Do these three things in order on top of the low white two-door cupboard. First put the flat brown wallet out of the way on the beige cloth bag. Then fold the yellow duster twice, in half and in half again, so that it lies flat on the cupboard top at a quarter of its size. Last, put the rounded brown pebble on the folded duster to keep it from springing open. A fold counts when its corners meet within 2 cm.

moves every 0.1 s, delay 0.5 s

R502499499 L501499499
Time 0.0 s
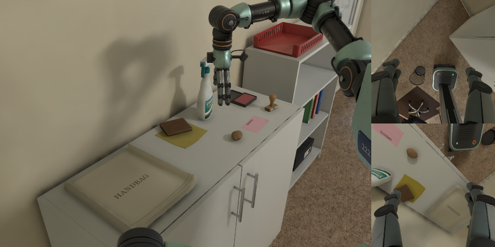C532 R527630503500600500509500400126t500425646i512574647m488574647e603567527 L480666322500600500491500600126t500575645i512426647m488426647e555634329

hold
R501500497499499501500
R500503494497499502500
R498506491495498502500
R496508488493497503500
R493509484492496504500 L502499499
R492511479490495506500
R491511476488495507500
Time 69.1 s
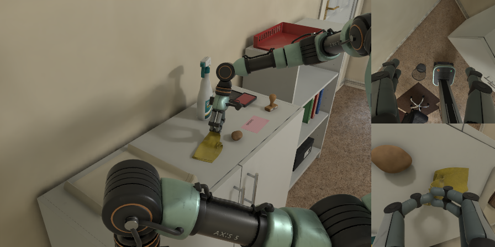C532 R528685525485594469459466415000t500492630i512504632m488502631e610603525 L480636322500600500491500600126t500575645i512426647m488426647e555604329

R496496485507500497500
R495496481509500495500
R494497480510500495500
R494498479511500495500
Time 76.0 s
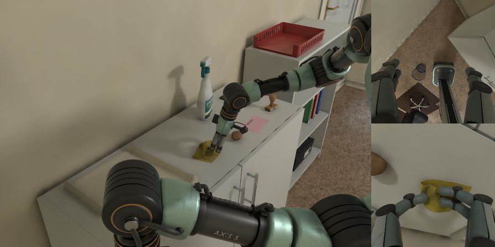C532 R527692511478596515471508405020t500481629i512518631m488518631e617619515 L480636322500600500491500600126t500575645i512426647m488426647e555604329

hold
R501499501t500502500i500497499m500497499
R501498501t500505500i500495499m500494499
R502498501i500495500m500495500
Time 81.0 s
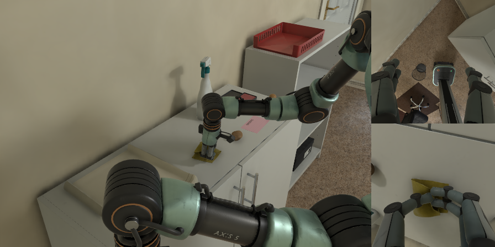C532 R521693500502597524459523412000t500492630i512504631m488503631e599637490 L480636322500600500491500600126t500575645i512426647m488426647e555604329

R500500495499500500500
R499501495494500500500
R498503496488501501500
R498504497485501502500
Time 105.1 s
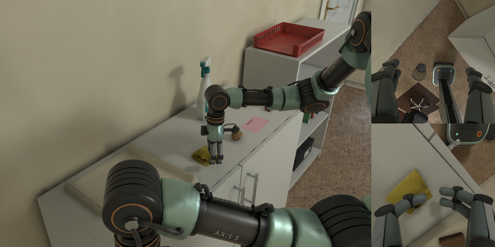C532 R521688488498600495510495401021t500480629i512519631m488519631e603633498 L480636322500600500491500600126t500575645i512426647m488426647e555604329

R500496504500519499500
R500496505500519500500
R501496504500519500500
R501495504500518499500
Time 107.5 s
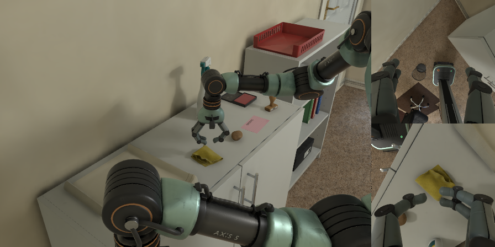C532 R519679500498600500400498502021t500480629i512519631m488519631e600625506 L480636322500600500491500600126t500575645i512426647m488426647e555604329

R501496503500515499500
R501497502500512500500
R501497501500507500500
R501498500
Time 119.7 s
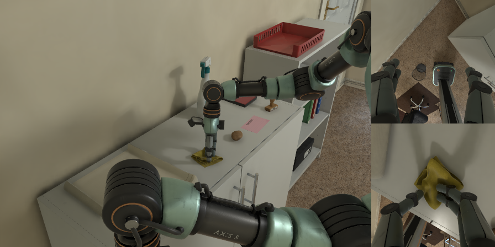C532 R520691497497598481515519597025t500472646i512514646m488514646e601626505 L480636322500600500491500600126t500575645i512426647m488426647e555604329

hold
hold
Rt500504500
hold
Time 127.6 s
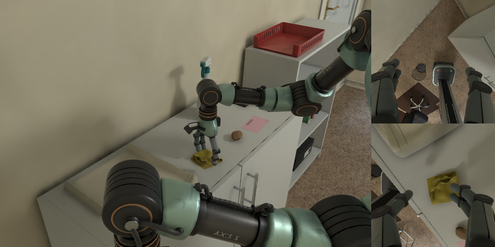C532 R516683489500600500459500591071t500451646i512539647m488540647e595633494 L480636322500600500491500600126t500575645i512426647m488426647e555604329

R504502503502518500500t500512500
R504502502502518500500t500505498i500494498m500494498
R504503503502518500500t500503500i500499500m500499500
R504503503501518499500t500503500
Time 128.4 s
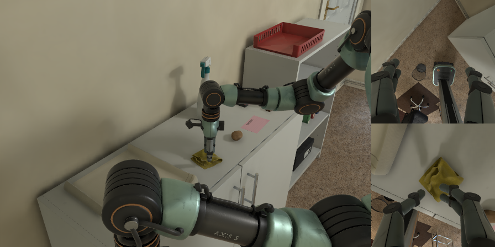C532 R519685492501600503511497599026t500476646i512519647m488520647e598633496 L480636322500600500491500600126t500575645i512426647m488426647e555604329

R503500501500508500500
R502499500500503500500
R501499500
hold
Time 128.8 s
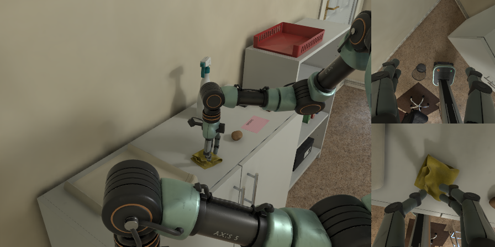C532 R520687493502600505537495593024t500479646i512520647m488520647e599633496 L480636322500600500491500600126t500575645i512426647m488426647e555604329

hold
R501502500500501500500
R501506501
R501507500500501500500
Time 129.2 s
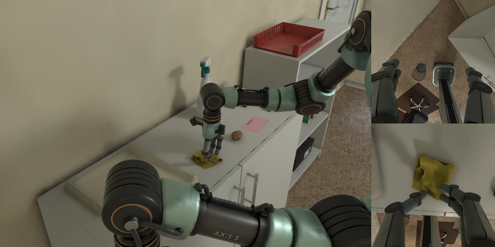C532 R521688494503600505548494587024t500479646i512520647m488520647e599633496 L480636322500600500491500600126t500575645i512426647m488426647e555604329

R501506499
R500504498
R500504498
R500504498
R501503499
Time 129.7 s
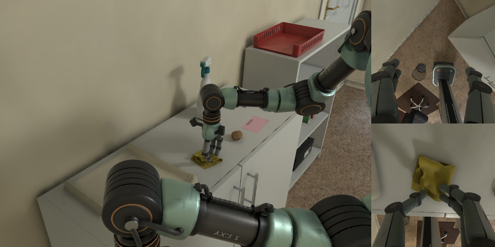C532 R521689494503600505549494587024t500479646i512520647m488520647e599633495 L480636322500600500491500600126t500575645i512426647m488426647e555604329

hold
Rt500498501
hold
Rt500497501
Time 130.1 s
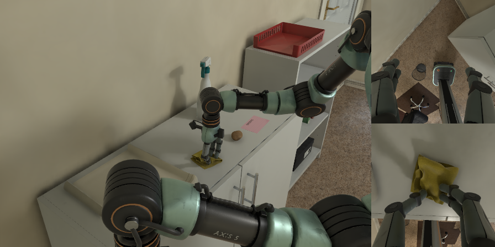C532 R520692493503600505550494587023t500479645i512520647m488520647e598634494 L480636322500600500491500600126t500575645i512426647m488426647e555604329

Rt500489501
hold
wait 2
R502502499
hold
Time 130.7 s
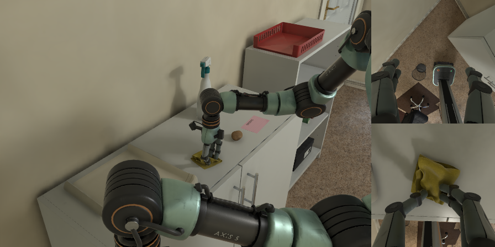C532 R520692493503600505550494587024t500479645i512520647m488520647e598635493 L480636322500600500491500600126t500575645i512426647m488426647e555604329

R502502499500500500500
hold
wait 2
Rt500507501
hold
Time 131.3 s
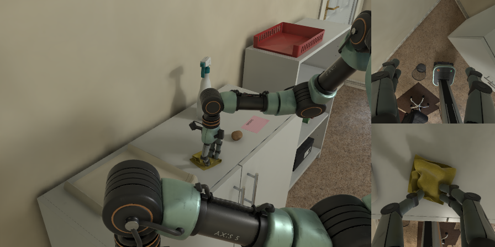C532 R520692493503600505550494587029t500474645i512520647m488520647e598635493 L480636322500600500491500600126t500575645i512426647m488426647e555604329

hold
R502502501t500503500
hold
hold
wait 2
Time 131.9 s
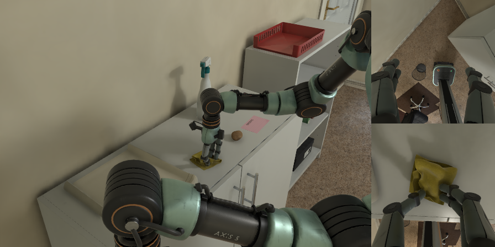C532 R520692493502600504550495587024t500478645i512520647m488520647e599635493 L480636322500600500491500600126t500575645i512426647m488426647e555604329

hold
R502502501499500500500
R503502501498500501500
R503502501498500501500
hold
R502502501499500500500
hold
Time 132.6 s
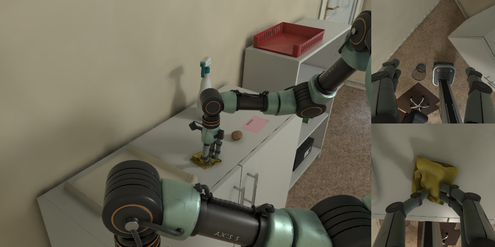C532 R520692493502600505550495587022t500481645i512520647m488520647e599635493 L480636322500600500491500600126t500575645i512426647m488426647e555604329

hold
R502496500
R502490500
R501486500501500500500
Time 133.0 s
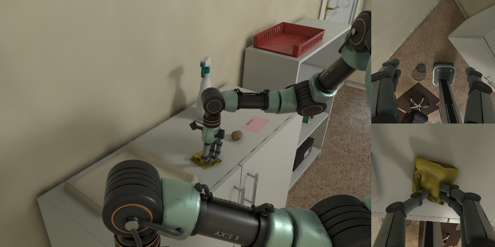C532 R520692493501600502550498587021t500482645i512520647m488520647e600634495 L480636322500600500491500600126t500575645i512426647m488426647e555604329

R501487500
R502490499501500500500
hold
hold
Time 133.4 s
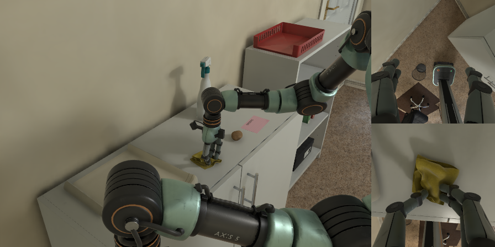C532 R520692493501600501549499587021t500481645i512520647m488520647e600633496 L480636322500600500491500600126t500575645i512426647m488426647e555604329

hold
R500503499497500501500
R500507498495500502500
R500508498496500502500
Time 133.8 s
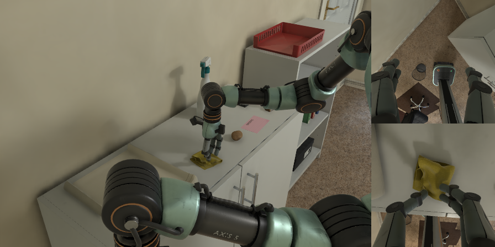C532 R520687493501600502550498587022t500481645i512520647m488520647e600632497 L480636322500600500491500600126t500575645i512426647m488426647e555604329

R500506498
R500505498499500501500
R500504498
R501504499
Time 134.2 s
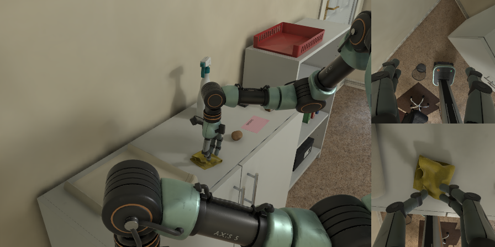C532 R520688493501600501550499587022t500481645i512520647m488520647e600632498 L480636322500600500491500600126t500575645i512426647m488426647e555604329

R502503499
R502502499
hold
hold
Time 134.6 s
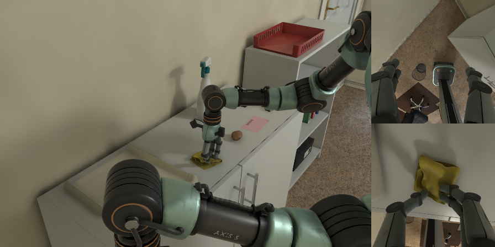C532 R520691492499600497549503587022t500481645i512520647m488520647e600632498 L480636322500600500491500600126t500575645i512426647m488426647e555604329

R501502499501500500500
R501502499501500499500
hold
hold
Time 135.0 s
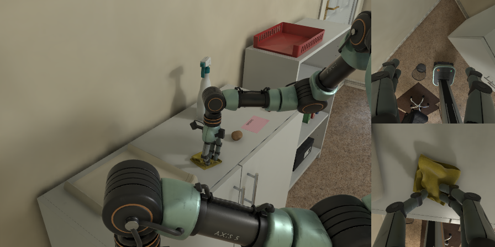C532 R520692492498600497549504587021t500481645i512520646m488520647e601633497 L480636322500600500491500600126t500575645i512426647m488426647e555604329

Rt500490500
hold
hold
hold
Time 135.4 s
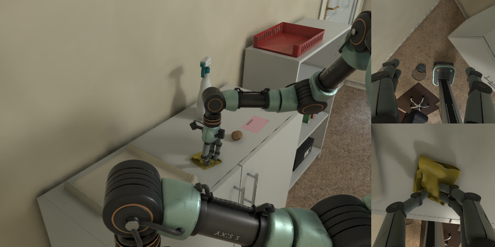C532 R520692492499600498549502587021t500481645i512520646m488520647e600633496 L480636322500600500491500600126t500575645i512426647m488426647e555604329

hold
hold
hold
hold
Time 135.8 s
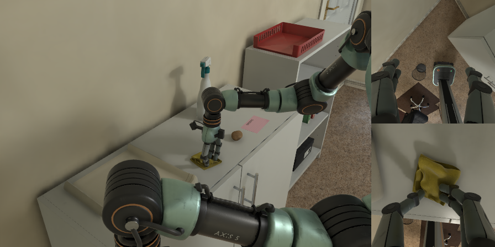C532 R520692492499600498549502587029t500473645i512520646m488520647e600633496 L480636322500600500491500600126t500575645i512426647m488426647e555604329

hold
R501498499
R501494499
R501491500
R502490500
R502493499
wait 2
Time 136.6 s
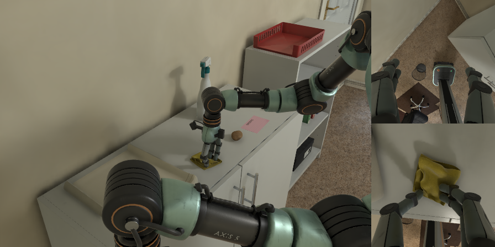C532 R520692492499600498549502587031t500471645i512520646m488520647e600633496 L480636322500600500491500600126t500575645i512426647m488426647e555604329

hold
R499495496501500500500i500508500m500508500
R498492492t500491500i500516500m500516500
R497491490501500500500t500487500i500518500m500518500
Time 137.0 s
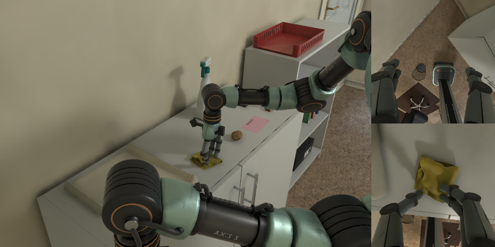C532 R520689492499600498550502587031t500471645i512520647m488520647e600632498 L480636322500600500491500600126t500575645i512426647m488426647e555604329

R497491490502500499500
R498493493
R500497497t500498500
hold
hold
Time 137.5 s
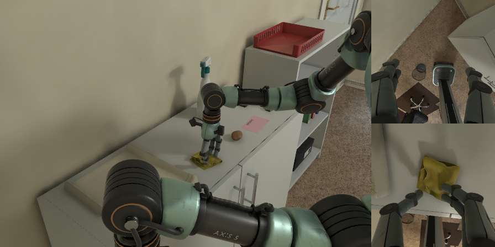C532 R519688491499600499549502587040t500469645i512527647m488527647e599633496 L480636322500600500491500600126t500575645i512426647m488426647e555604329

hold
R503500502500501500500t500504500i500496500m500496500
R504501504499502500500t500512500i500488500m500488500
R505501505499503501500t500512500i500488500m500488500
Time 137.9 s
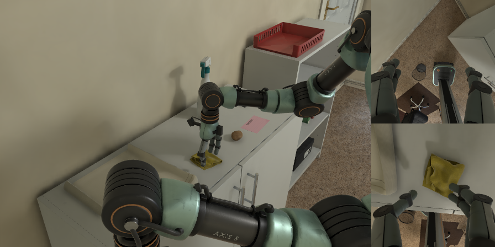C532 R518686488500600500549500587063t500459645i512539647m488539647e597634494 L480636322500600500491500600126t500575645i512426647m488426647e555604329

R505501505500503501500t500512500i500488500m500487500
R505501505500502500500t500512500i500488500m500489500
R505501505500502500500t500506499i500496499m500495499
R505502505500502500500t500502500i500497500m500496500
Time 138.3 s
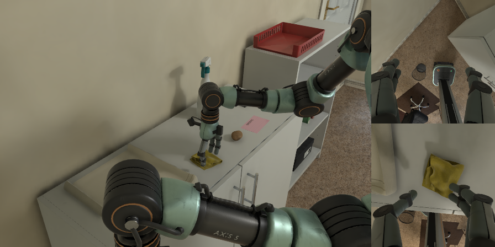C532 R518686488500600500550500587062t500460645i512539647m488539647e597634494 L480636322500600500491500600126t500575645i512426647m488426647e555604329

R505501505499502500500t500504499i500496499m500496499
Rt500511497i500491498m500491498
R502499501500501501500t500501500i500499500m500498500
R501499499t500505499i500496499m500495499
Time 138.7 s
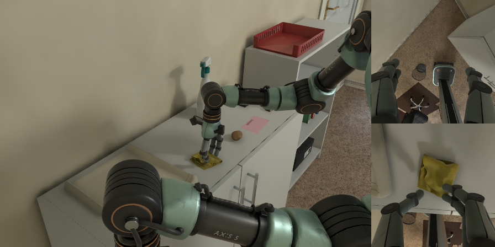C532 R520687491500600500553501585032t500475646i512524647m488524647e599633497 L480636322500600500491500600126t500575645i512426647m488426647e555604329

Rt500496502i500502501m500503501
R501499499i500502501
R501503498499500500500
R500506498498500501500
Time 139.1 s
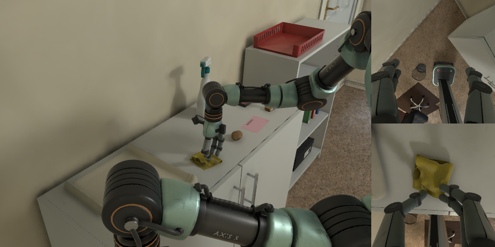C532 R521688493500600499555501583019t500482644i512518646m488518646e601631499 L480636322500600500491500600126t500575645i512426647m488426647e555604329

R500507498m500501500
R500506498
R500505498
R500504498
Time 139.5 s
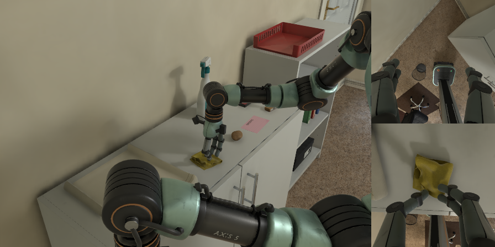C532 R521688493499600499556501583019t500481645i512518646m488517646e601631499 L480636322500600500491500600126t500575645i512426647m488426647e555604329

R501503499
R501503499
hold
hold
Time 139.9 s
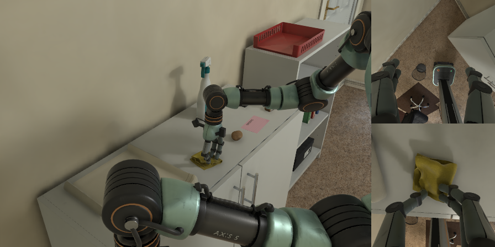C532 R521691492498600497556503583021t500480646i512519646m488519647e601632498 L480636322500600500491500600126t500575645i512426647m488426647e555604329

hold
Rt500499500
Rt500489500
Rt500486501
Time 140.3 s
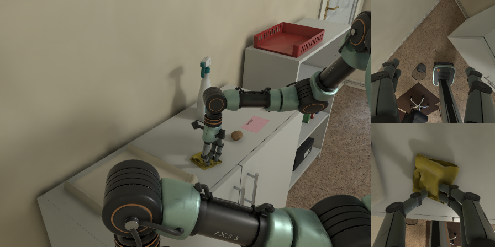C532 R520692492498600497556503583021t500480646i512519646m488519646e601633497 L480636322500600500491500600126t500575645i512426647m488426647e555604329

Rt500485501
Rt500487500
hold
hold
R502502499500500500500
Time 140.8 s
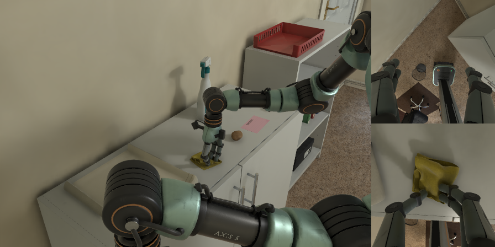C532 R520692492498600497556503583023t500478645i512519646m488519646e601633497 L480636322500600500491500600126t500575645i512426647m488426647e555604329

hold
hold
hold
R501496500
